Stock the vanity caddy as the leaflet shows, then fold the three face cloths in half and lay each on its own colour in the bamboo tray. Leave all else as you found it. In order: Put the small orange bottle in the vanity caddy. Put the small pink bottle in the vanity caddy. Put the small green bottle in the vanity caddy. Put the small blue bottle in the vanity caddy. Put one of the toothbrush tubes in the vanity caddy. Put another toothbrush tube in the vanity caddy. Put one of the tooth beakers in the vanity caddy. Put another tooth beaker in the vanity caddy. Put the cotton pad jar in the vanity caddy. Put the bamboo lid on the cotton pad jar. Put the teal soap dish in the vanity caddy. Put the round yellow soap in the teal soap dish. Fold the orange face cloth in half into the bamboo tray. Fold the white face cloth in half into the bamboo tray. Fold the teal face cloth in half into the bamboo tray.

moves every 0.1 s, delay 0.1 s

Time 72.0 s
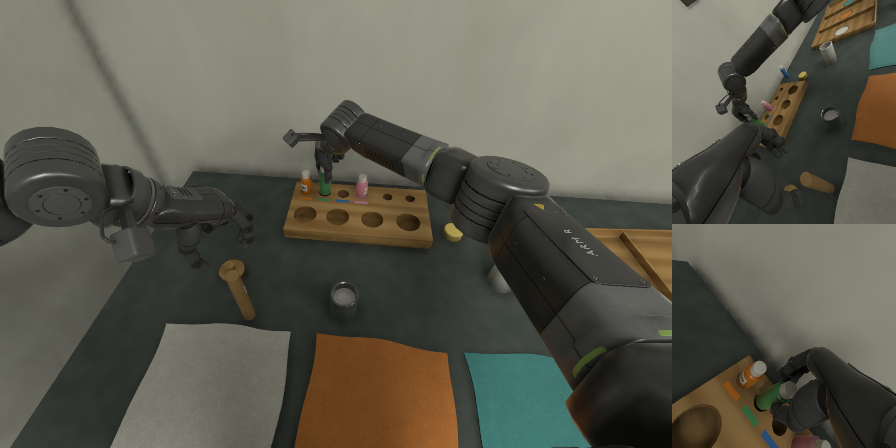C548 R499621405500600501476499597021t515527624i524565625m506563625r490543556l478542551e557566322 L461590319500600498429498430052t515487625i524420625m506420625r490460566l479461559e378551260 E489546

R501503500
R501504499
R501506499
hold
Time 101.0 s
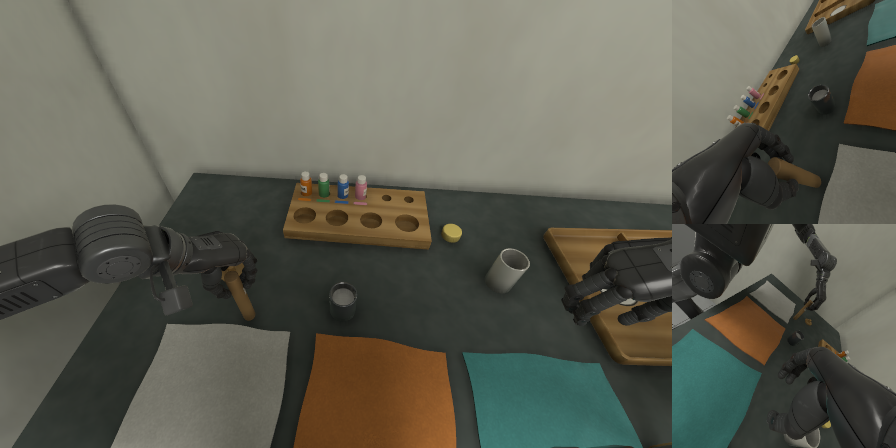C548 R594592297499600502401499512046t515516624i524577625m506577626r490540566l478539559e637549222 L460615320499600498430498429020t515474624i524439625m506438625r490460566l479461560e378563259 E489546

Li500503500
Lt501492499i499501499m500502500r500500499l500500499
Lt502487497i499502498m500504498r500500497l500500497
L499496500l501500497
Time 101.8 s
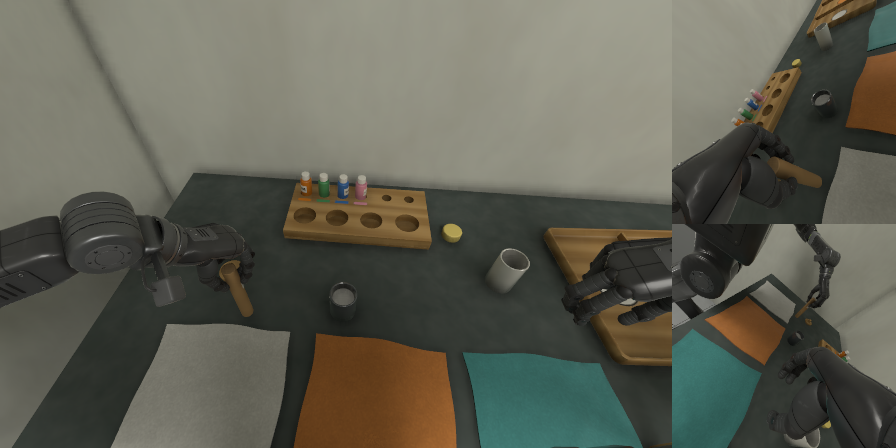C548 R594592297499600502401499512046t515516624i524577625m506577626r490540566l478539559e637549222 L460606320499600498430498428016t515471624i524440626m507439625r490460561l479460555e377559259 E489546

L500468521500490500500i498507497r500500497l500500498
L499474531500488500500
L499479538500489500500t501487497r500499497l500500498
L499483541500490500500e515490523
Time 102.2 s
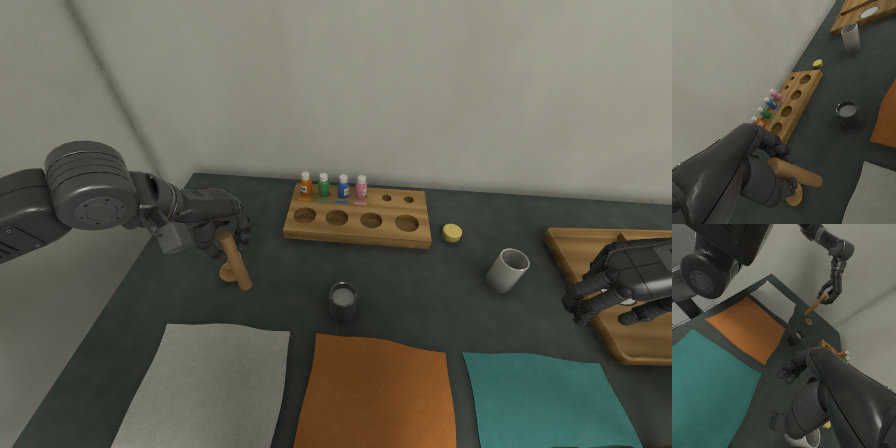C548 R594592297499600502401499512046t515516624i524577625m506577626r490540566l478539559e637549222 L460594331500600498442498419016t515472624i524440625m507439625r490460558l479460553e381555266 E489546

L499486542500490500500e516490523
L498488543501490500500r499499499l500499499e517492522
L499490543501490500500t501485496i499508498m499507497
L499491543501490500500t502483495i499509497m499508497
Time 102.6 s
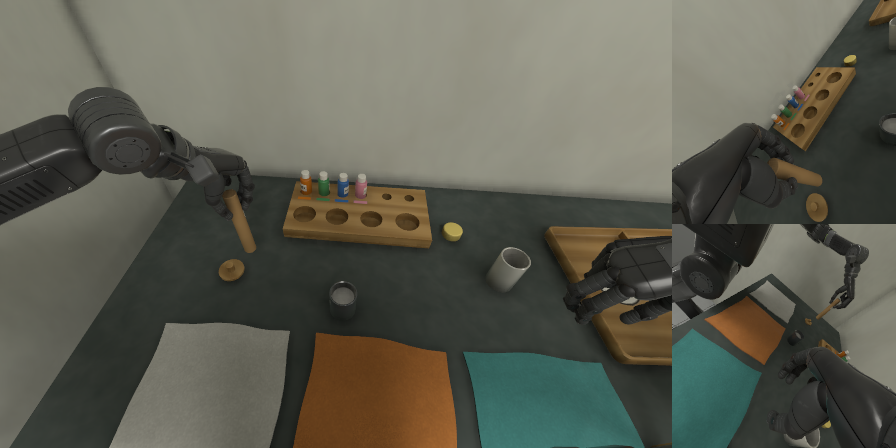C548 R594591297499600502401499512046t515516624i524577625m506577626r490540566l478539559e637549222 L459589348500600497454498411016t515471624i524440625m506439625r490459557l479459552e388551276 E489546

L498492544500489500500t502481494i498510497m499509496r500499499l500499499
L498493544500488500500
R499499500 L498495543501489500500t502482494r500498499
L499496543501489500500e528494520
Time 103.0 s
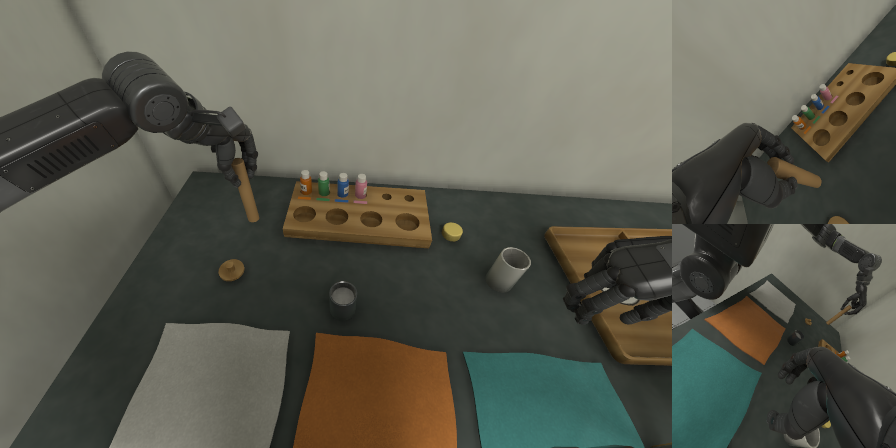C548 R594591297500600502401499512046t515516624i524577625m506577626r490540566l478539559e637549222 L459586366501600497468497405015t515471624i523440625m506440625r490458556l478458551e399549285 E489546

L500497543501489500500e531493520
L501497543501489500500
L501498544501489500500
L500498540501490500500
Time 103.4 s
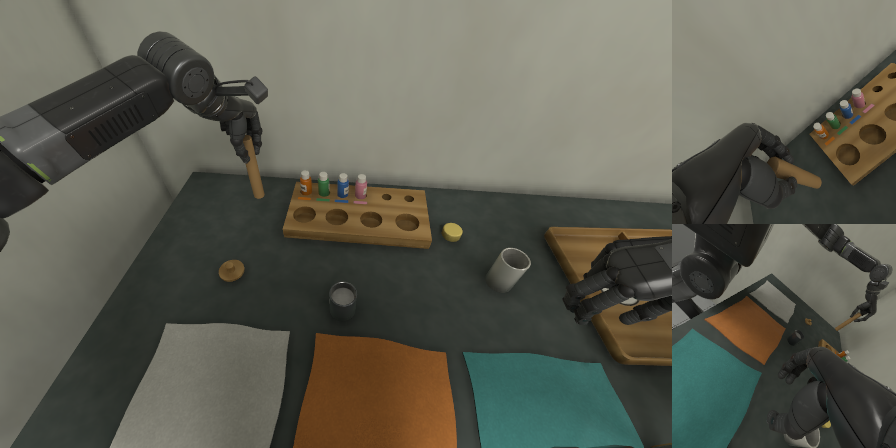C548 R594591297500600502401499512046t515516624i524577625m506577626r490540566l478539559e637549222 L459585384501600497484497401015t515471624i523440625m506440625r490457556l478458551e413547294 E489546

L499499531501492500500
L498499519501495501500
L498499509
Lt501485496i499509497m500507497
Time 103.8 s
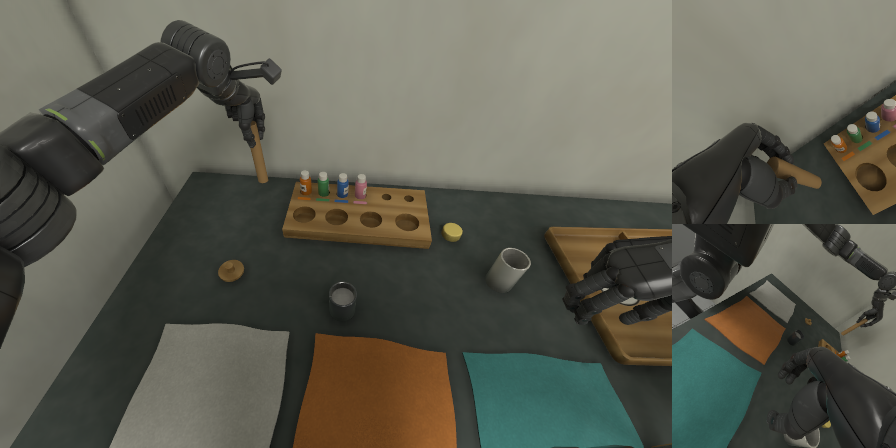C548 R594591297499600502401499512046t515516624i524577625m506577626r490540566l478539559e637549222 L459585393501600497491497400015t515471624i523440625m506440625r490457556l478458551e424546298 E489546

L499499499501500500500t500489497i499507497m500506497
hold
hold
Lt501487497i499506498m500505498
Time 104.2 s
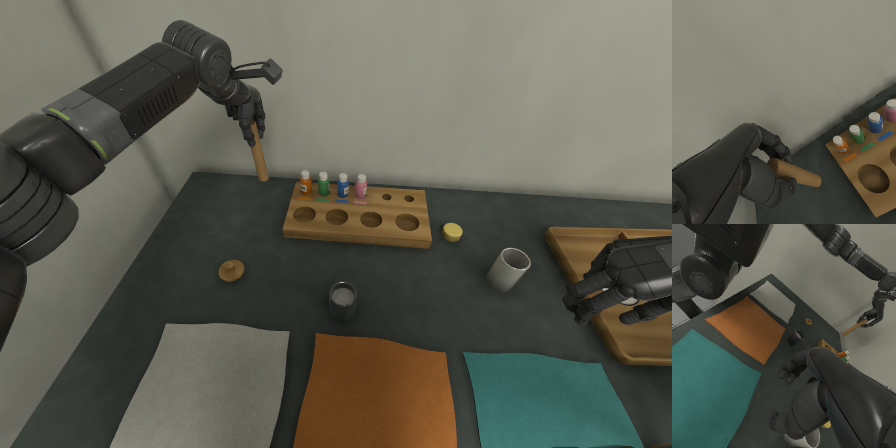C548 R594591297499600502401499512046t515516624i524577625m506577626r490540566l478539559e637549222 L459585393501600498492498400016t514472624i524441625m506440624r490457556l478458551e424546298 E489546

hold
B500497492
B501492477
B501485459
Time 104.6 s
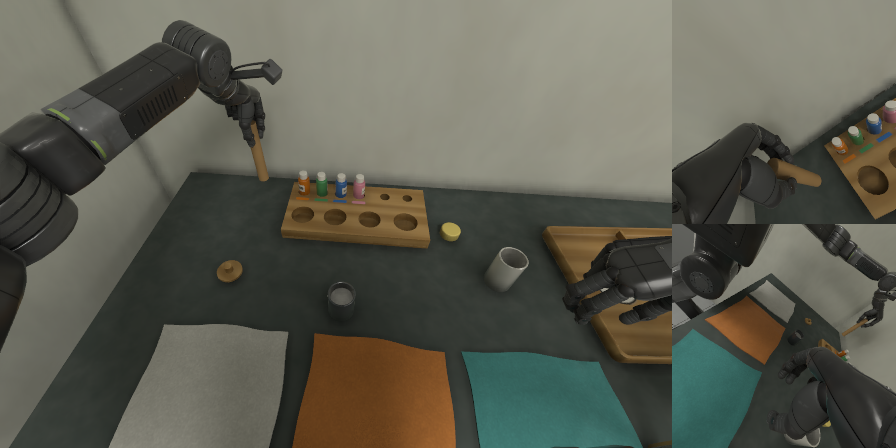C548 R594591297500600502401500512046t515516624i524577625m506577626r490540566l478539559e638549222 L459585393501600498492498400016t514471624i524441625m506439625r490457556l478458551e425546298 E489546

B501480445
B501477436
B501475432
B500475432
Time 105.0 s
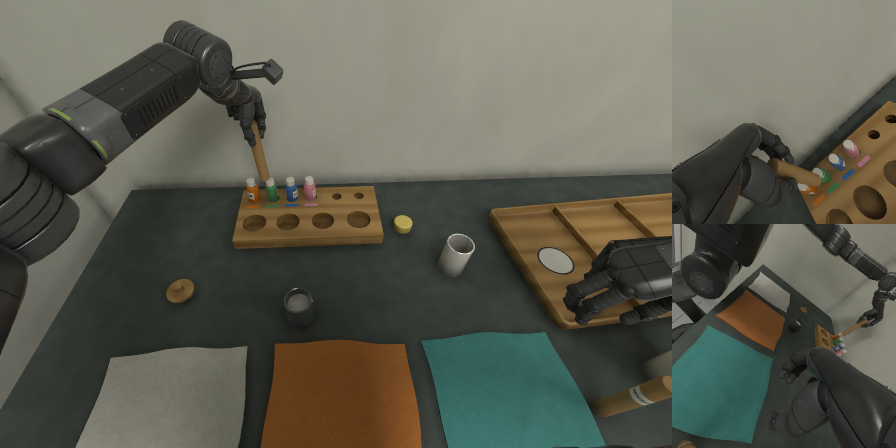C548 R594592297499600502401499512046t515516624i524577625m506577626r490540566l478539559e637549221 L459585393501600498491498400016t514471624i524441625m506439625r490457556l478458551e424546297 E489546

B500478440
B500483450
B501489467
B501495484
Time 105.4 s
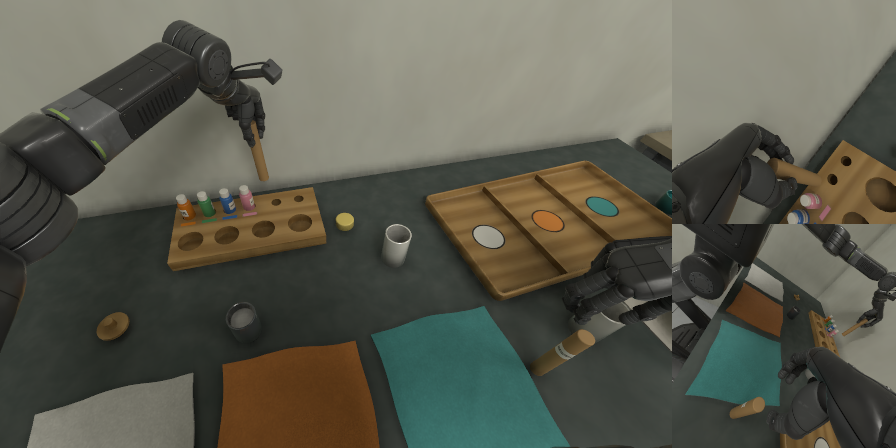C548 R593592297499600502401499512046t515516624i524577625m506577626r490540566l478539559e636549222 L458585393501600498491498400016t514471624i524441625m506439625r490457556l478458551e422546298 E489546

hold
hold
hold
hold
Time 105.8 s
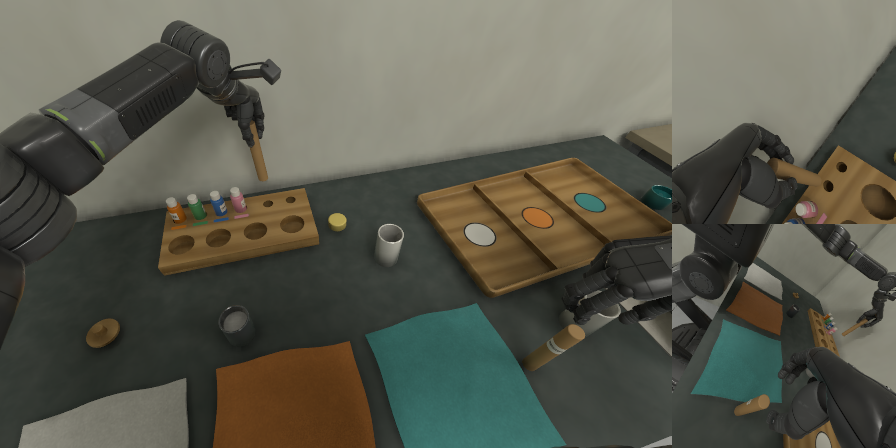C548 R594591297500600502401499512046t515516624i524577625m506577626r490540566l478539559e637549222 L459585393501600498492498400016t514471624i524441625m506439625r490457556l478458551e424546298 E489546

hold
hold
hold
hold
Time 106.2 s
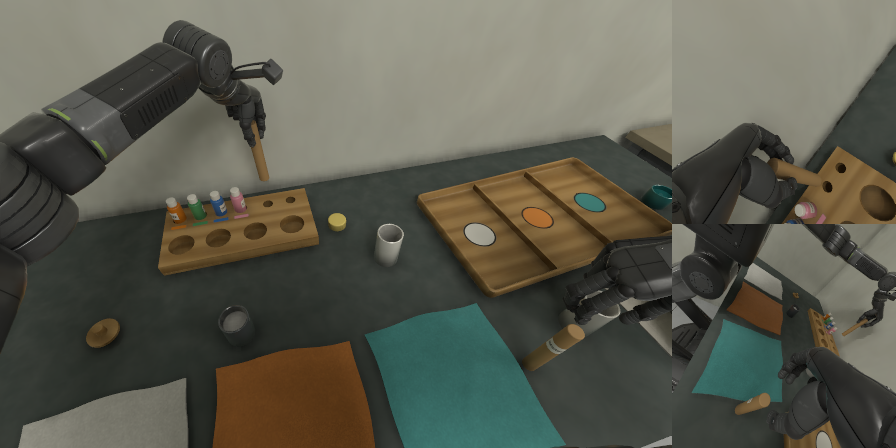C548 R594592297499600502401499512046t515516624i524577625m506577626r490540566l478539559e637549222 L459585393501600498491498400016t514471624i524441625m506439625r490457556l478458551e423546298 E489546

E506500
E525500
E548500
E559500
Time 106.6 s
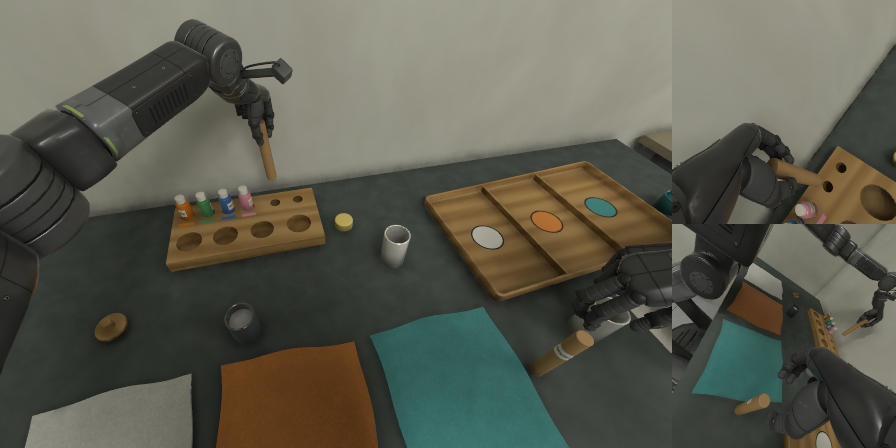C548 R599591290500600502402499519046t515516624i524577625m506577626r490540566l478539559e636549211 L472585396501600498484498401016t514471624i524441625m506439625r490457556l478458551e429546304 E493546

E549500
hold
hold
hold
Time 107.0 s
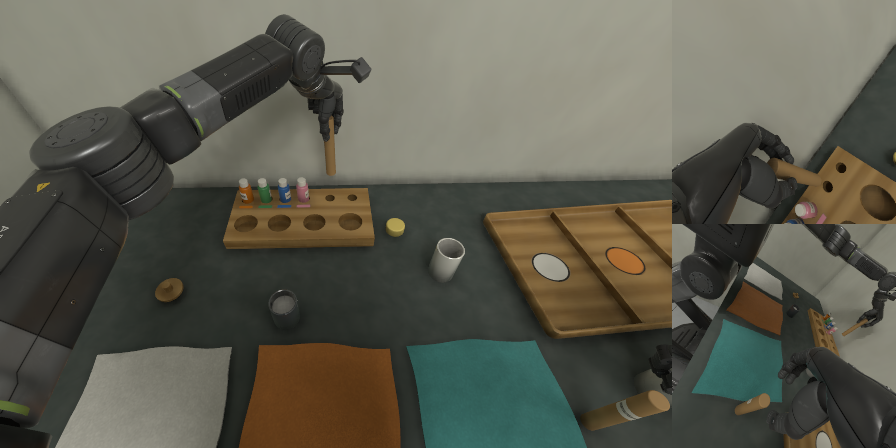C548 R608591273500600502406499535046t515516624i524577625m506577626r490540566l478539559e631549190 L500585399500600498468498405016t514471624i524441625m506439625r490457556l478458551e443546315 E503546

hold
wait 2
R499505500 L499504500
R499512500 L499510500
R500520500 L499517500500500501500
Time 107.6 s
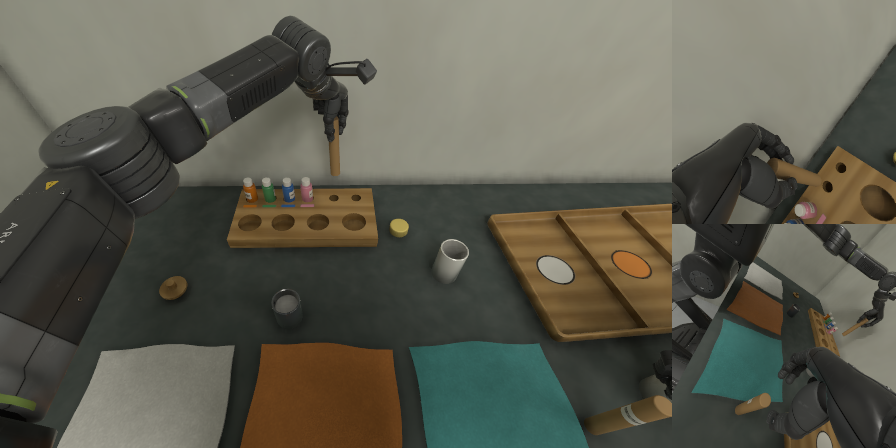C548 R608594273500600502407499536046t515516624i524577625m506577626r490540566l478539559e631549189 L501587399500600498467498406016t514471624i524441625m506439625r490457556l478458551e443547316 E503546

R500524500500499500500 L499521500
R500526500 L499524500499500501500
R500526500 L499524501499500501500
R499526499 L499523501
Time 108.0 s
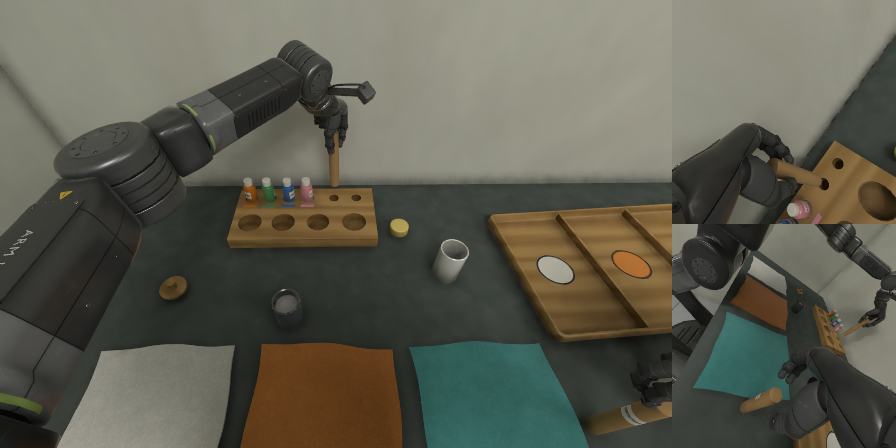C548 R609605273500600502406499535046t515516624i524577625m506577626r490540566l478539559e632548190 L501597400499600497467497406016t514471624i524441625m506439625r490457556l478458551e444552315 E503546

R499526499 L498522501500499501500
R498521499 L497518500500499501500
R498514499 L498512500
R498506500 L499506499
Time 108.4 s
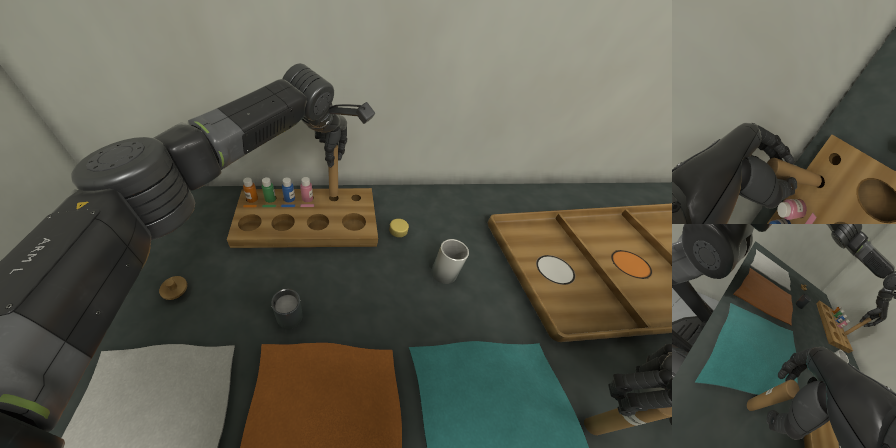C548 R608614273500600502406499535046t515516624i524577625m506577626r490540566l478539559e632548191 L501604400498600497468496405016t514471624i524441625m506439625r490457556l478458551e445556315 E503546

hold
hold
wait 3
R499498499 L499498499
hold
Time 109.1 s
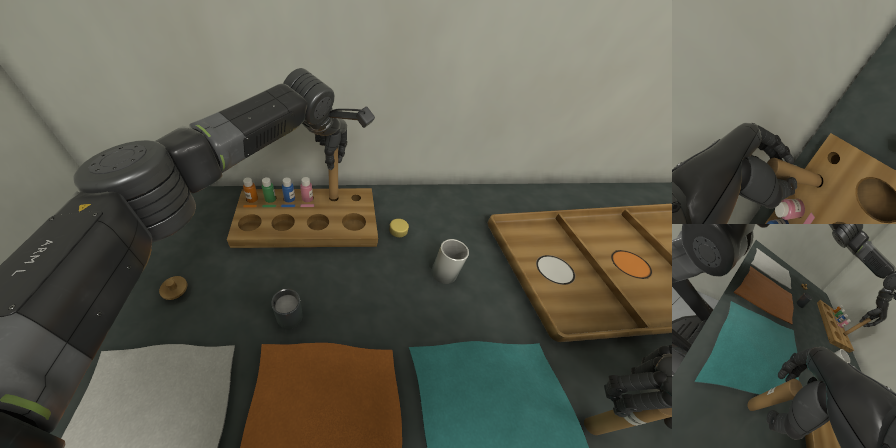C548 R608614273500600502406499535046t515516624i524577625m506577626r490540566l478539559e632548191 L501605400498600497468496405016t514471624i524441625m506439625r490457556l478458551e445556315 E503546

hold
L498499500
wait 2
L499500499
L499501499
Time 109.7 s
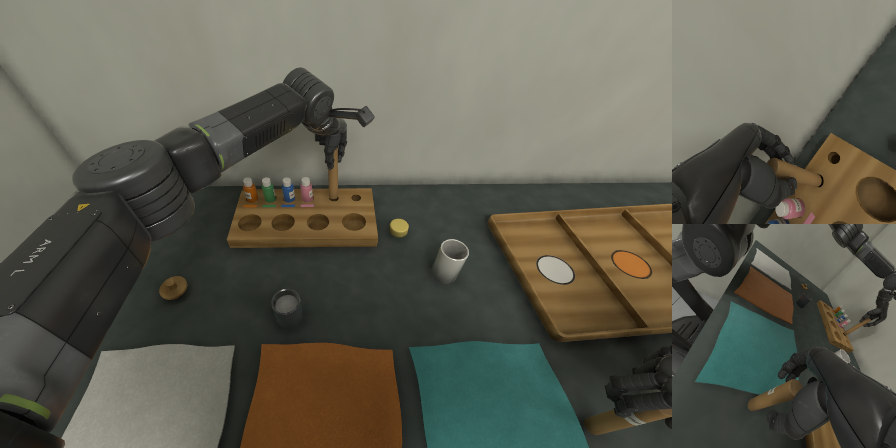C548 R608614273500600502406499535046t515516624i524577625m506577626r490540566l478539559e632548191 L501605400498600497468496405016t514471624i524441625m506439625r490457556l478458551e445556315 E503546

L499502499
L499502500
L499503500
L500503500
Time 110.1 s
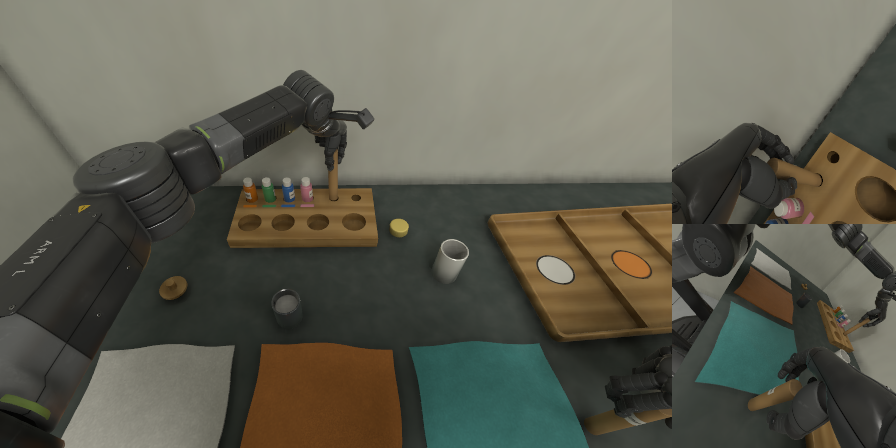C548 R608614273500600502406499535046t515516624i524577625m506577626r490540566l478539559e632548191 L501606400497600497468496405016t514471624i524441625m506439625r490457556l478458551e445557315 E503546

L500503499
L500502499
hold
L499500500t502487497
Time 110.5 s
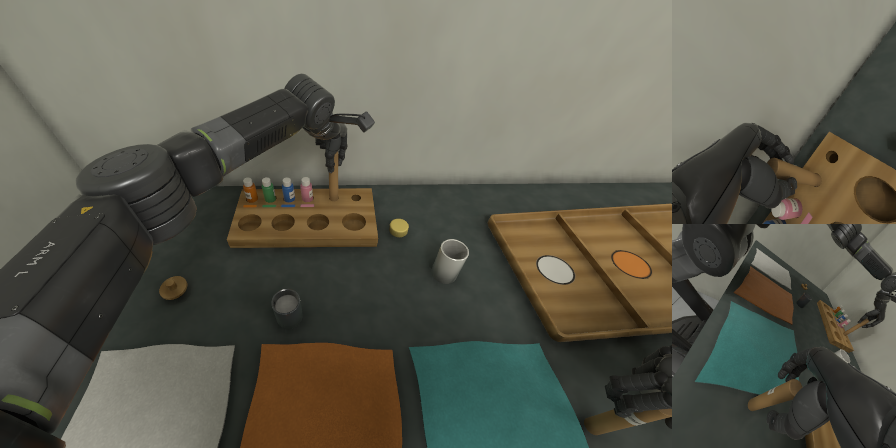C548 R608614273500600502406499535046t515516624i524577625m506577626r490540566l478539559e632548191 L501607399497600497468496405016t514471624i524441625m506439625r490457556l478458551e445558315 E503546

hold
L499500499
hold
hold
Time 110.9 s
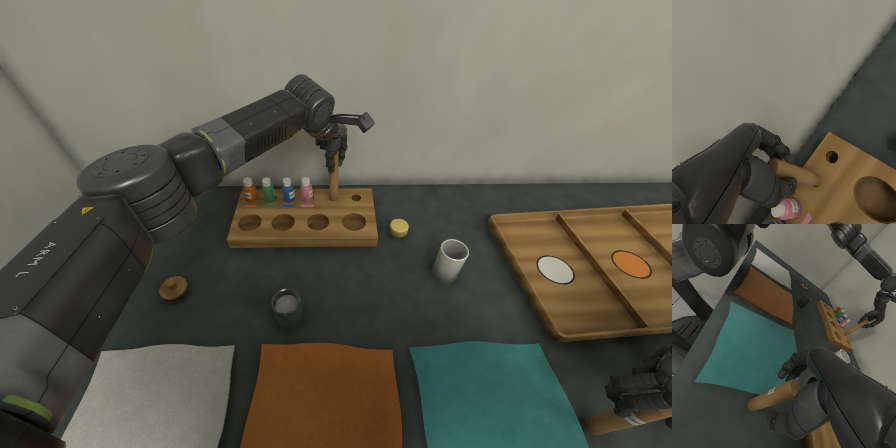C548 R608614273500600502406499535046t515516624i524577625m506577626r490540566l478539559e632548191 L501607399498600497468496405016t515471624i524441625m506439625r490457556l478458551e445558315 E503546

L499500500
L499502500
L499503500
L498504499
L498504499
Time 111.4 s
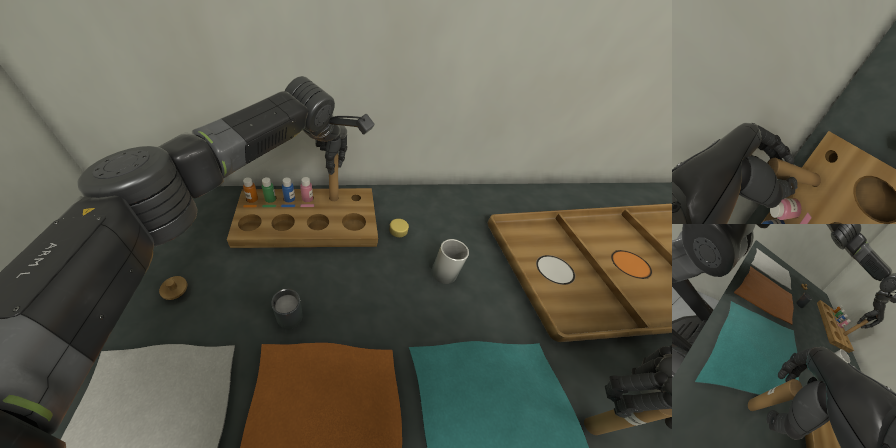C548 R608614273500600502406499535046t515516624i524577625m506577626r490540566l478539559e632548191 L501609399498600497468496405016t515471624i524441625m506439625r490457556l478458551e445558315 E503546

L498505500
L499505500
L499505500
L499504500
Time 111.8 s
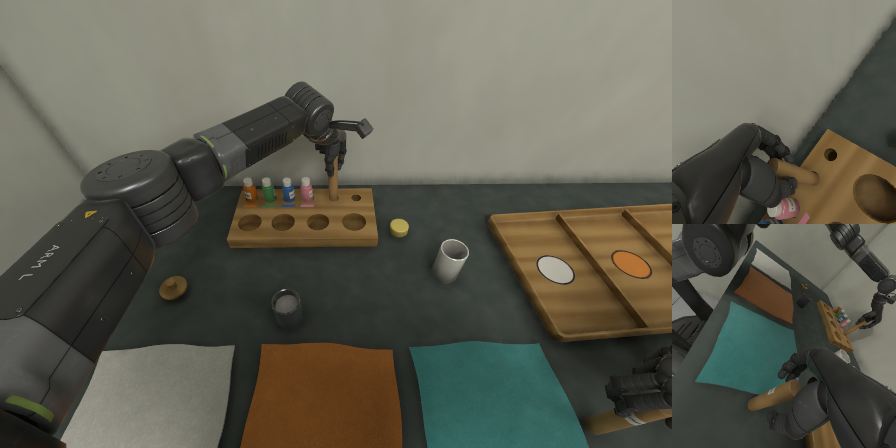C548 R608614273500600502406499535046t515516624i524577625m506577626r490540566l478539559e632548191 L501611399498600497468496405016t515471624i524441625m506439625r490457556l478458551e445560315 E503546

L499502500
hold
L499500500
hold
hold
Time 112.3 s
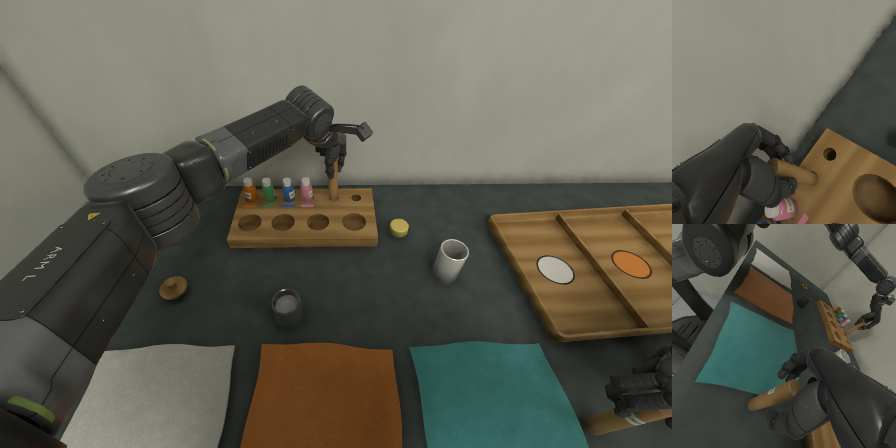C548 R608614273500600502406499535046t515516624i524577625m506577626r490540566l478539559e632548191 L501612400498600497468496405016t515471624i524441625m506439625r490457556l478458551e445560315 E503546

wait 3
L499501499
hold
hold
Lt501485495i498508497m500506497
Lt502483495i498509497m500507497
Rt500505500i500496500m500495500 Lt501492498i499504499m500504499
Lt500501500i501500500m500500501
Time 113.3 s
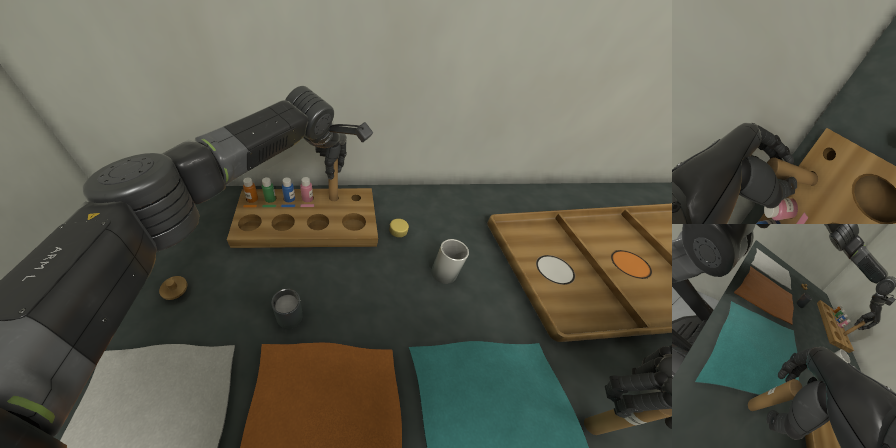C548 R608614273500600502406499535044t515517624i524576625m506577626r490540566l478539559e632548191 L501612399498600497468496405016t515471624i524441625m506439625r490457556l478458551e445560315 E503546

Rt500505500i500496500m500495500 Li500499500m500499500
Rt500504500i500496500m500495500 Lt500502500i500498500m500498500
Rt500504500i500496500m500495500 Lt500502500i500497500m500498500
Rt500504500i500496500m500495500 Lt500503500i500497500m500497500
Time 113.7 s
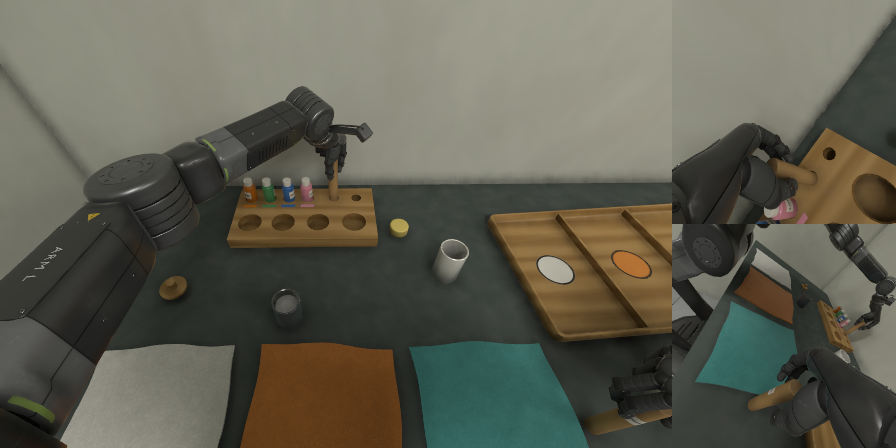C548 R608614273500600502406499535032t515523624i524571625m506570626r490540566l478539559e632548191 L501613399497600497468496405021t515474624i524438625m506437625r490457556l478458551e445560315 E503546

Rt500504500i500496500m500494500 Lt500507500i500490500m500491500r500502503l500501503
Rt500504500i500496500m500494500 Lt500509500i500487500m500488500r500501503
Rt500504500i500496500m500494500 Lt500507500m500490500r500502506l501502506
Rt500504500i500496500m500494500 Lr500501504l500501503
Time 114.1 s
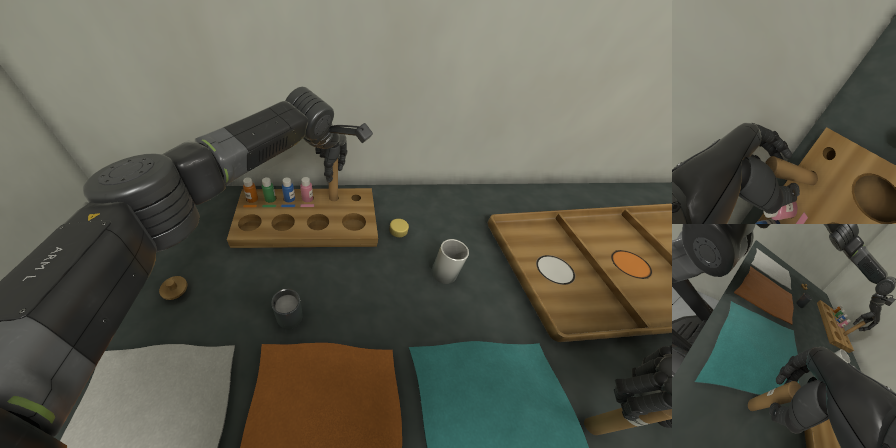C548 R608614273500600502406499535022t516527624i524566625m506563626r490540566l478539559e632548191 L501613399498600497468496405040t514482624i524426625m506426625r490458559l478460554e445560315 E503546

Rt499500500i500496500m500499499
Ri500496500m500500499 Lr500500502l500500502
Ri500496500 L499499500r500500502
Ri500496500 Lr500500502
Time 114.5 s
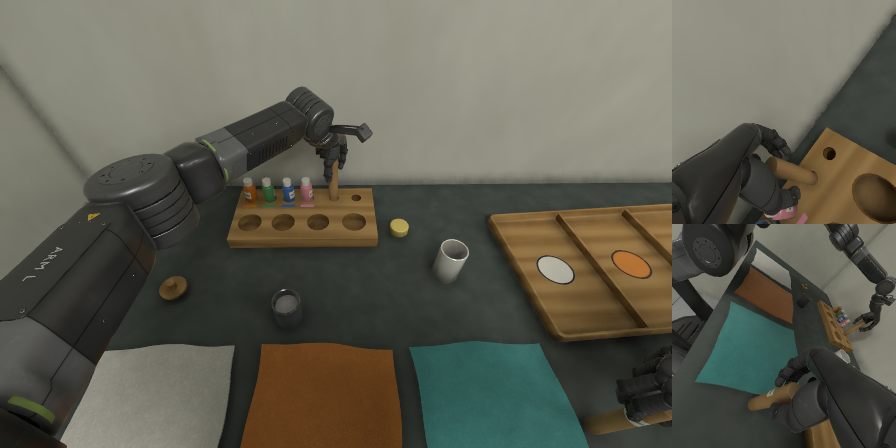C548 R608614273500600502406499535020t515527625i524561625m506563625r490540566l478539559e632548191 L501613399497600497468496405043t514483624i524424625m506424625r490459563l478461557e445560315 E503546

Ri500496500 Lr500500502l500500502
Rt500503500i500500499
Rt501510498i499498499m500496499r500500499 Lr500500502
R499493500t501512497i499497498m500496498r500500497l501500497e500504499 L499492500r500501501l501500501e501492501
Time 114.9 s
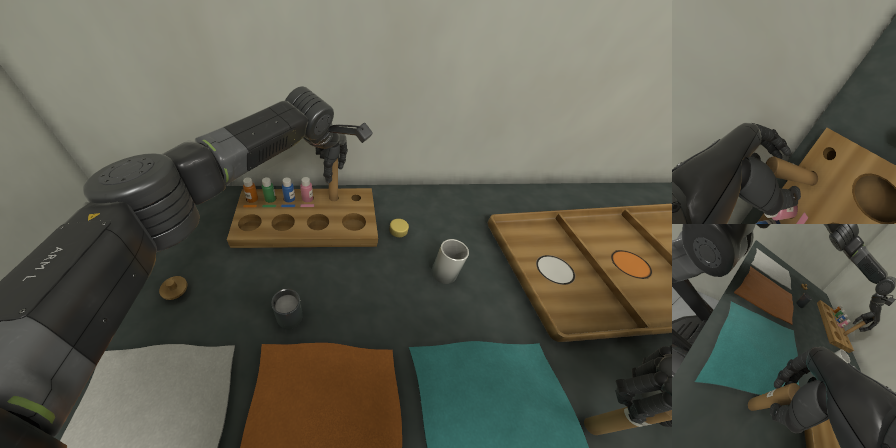C548 R608614273500600502406499535018t515528625i524560625m506562625r490540566l478539559e632548191 L501612399498600497468496405043t514483624i524424625m506424625r490459565l478461559e445560315 E503546

R499483500t501511497i499495499m500495498 L500479500e499486502
R499475500t501512497i499494498m500494498r500500497 L500468500e499483502
R499472500t501513496i499493498m500493497r500500497l501501498 L499467498
R499477501t501514496i499492498l500500498 L499471499
